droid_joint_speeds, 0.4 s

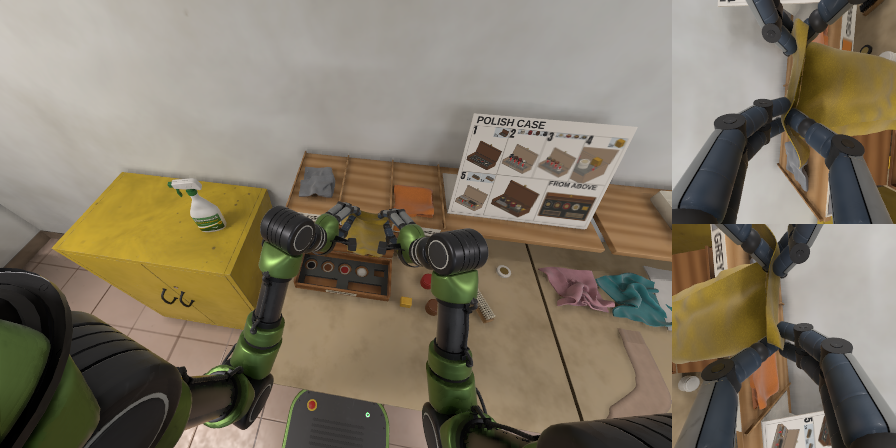R joints -12 0 139 16 -108 -2, 530 -55 1285, 84 46 -29, 33 -1 94, 0, tips 0 -10 146, 12 1 147, -12 1 147. L joints -17 2 138 13 -108 0, 529 30 1287, 83 -47 -29, -33 1 -94, 0, tips 0 9 146, 12 -2 147, -12 -3 148. Torso joints 814. Base. Camera 106 11 1811, 59 9 -80, 14 -99 0

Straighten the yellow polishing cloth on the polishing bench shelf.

[0.01, 0.03, -0.03, 0.01, 0.00, -0.01, 1.00, 0.000, 0.000, 0.000, 0.000, 0.000, 0.000, 0.000, 0.000, 0.000, 0.01, 0.03, -0.04, 0.01, 0.01, -0.01, 1.00, 0.000, 0.000, 0.000, 0.000, 0.000, 0.000, 0.000, 0.000, 0.000, 0.000, 0.000, 0.000, 0.000]
